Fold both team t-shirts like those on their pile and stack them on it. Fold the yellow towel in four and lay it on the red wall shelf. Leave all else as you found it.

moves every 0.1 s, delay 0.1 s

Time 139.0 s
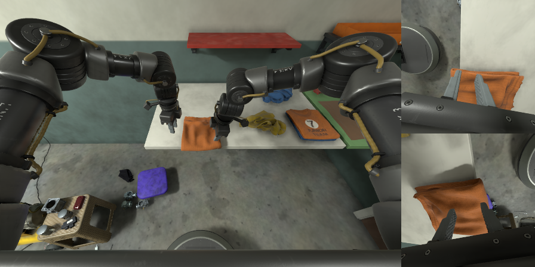C548 R516625361484595527503528404049e579532329 L466621366500600501519499598028e424527329 E500549

R491499483516497510500e520508497 L473493485499512500500
R490499487516497510505e515510498 L472492485499513500500
R487504489516496509500 L469491483499515501500e471485488
R483509490516495508505 L466489480500516501500e468483485
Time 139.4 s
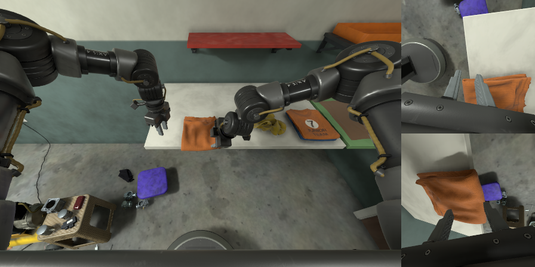C548 R512624355470584545502548412060e587535328 L456618360501600500536500593028e412523326 E500549

R481517490517494508500 L465490479500517500500e467484483
R480521492517494508506 L467492481500517500500
R483522495516494507500 L474493485500517500500
R485520497515495507500 L482494489499516500500
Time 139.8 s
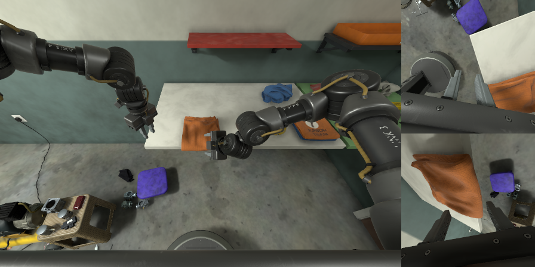C548 R505631351458569559502566425071e590550329 L443614352500600501556499583028e400517319 E500549

R491518502513496505500e522560483 L489496494499513500500
R493516507509498504500 L494498497500509500500
R493511514 L498499500500504500500
R492508519503499501504
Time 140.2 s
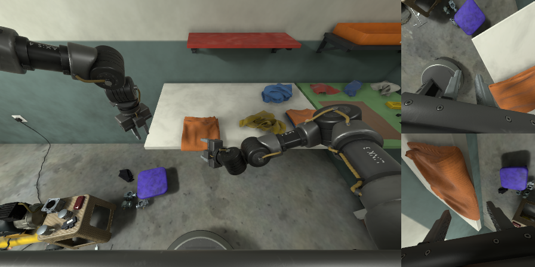C548 R501638352452557567501576435071e596571324 L438613350500600501569499573028e394515316 E500549

R493505519
R495502517
R497499514500500501497
R497497514
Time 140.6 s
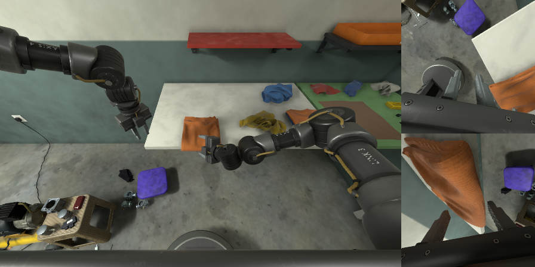C548 R499640359452556567501577437075e595574324 L438613350500600500569500573028e395515316 E500549

R498498512
R497499509
R499500505
hold
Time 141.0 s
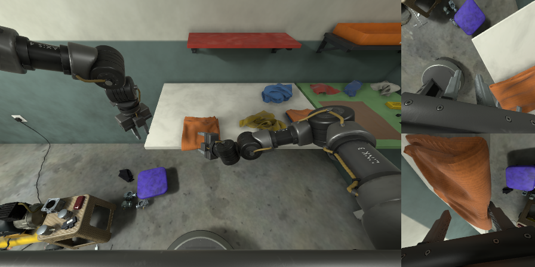C548 R498639363451556567501577436072e594573324 L438613350500600500569500573028e395515316 E500549

hold
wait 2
R500503497500500500489
R500506495500500500477e498502500
R501507495
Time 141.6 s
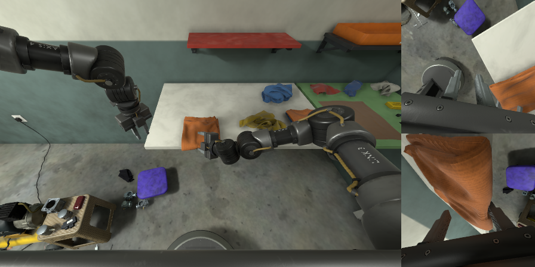C548 R498639363451556567501577436072e593573324 L438613350500600500569500573028e395515316 E500549

R501505497500500500474
hold
R500500501500500500489
R500497503
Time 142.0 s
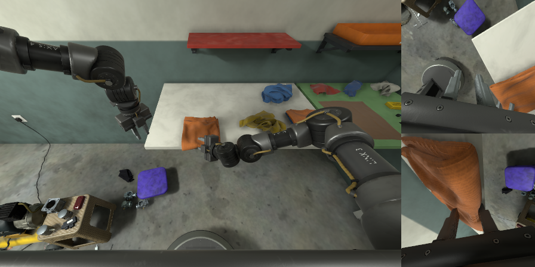C548 R498642362451556567500577436038e593574324 L438613350500600500569500573028e395515316 E500549

R500495504500500500490
R500495503
R500496503500500500492
R500498502500500500492
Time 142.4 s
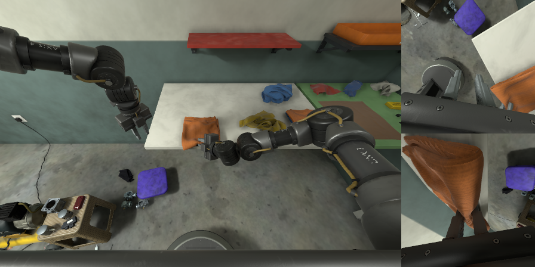C548 R498640363451556567500577436017e593573324 L438613350500600500569500573028e395515316 E500549

R500499501500500500497
hold
R500499500
hold
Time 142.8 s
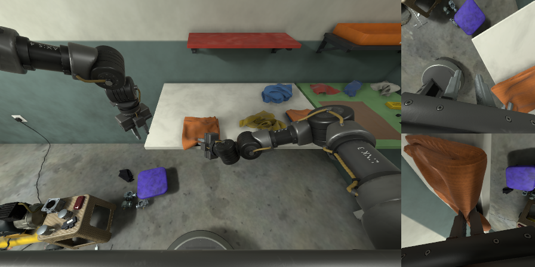C548 R498640364451556567500577436006e593573325 L438613350500600500569500573028e395515316 E500549

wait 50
R500499499
hold
R500498499
R501493500499500500500
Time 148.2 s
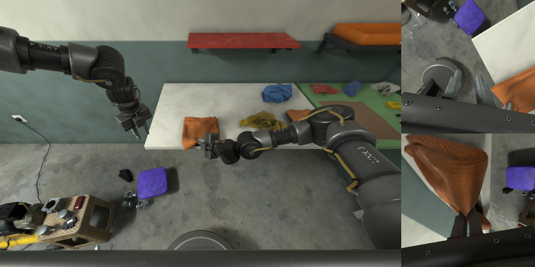C548 R498639364451556567500577436006e593572325 L438613350500600500569500573028e395515316 E500549

R501487501497500500500
R500479502495500500500
R499473503494500500500e497471506
R499470505493500500500
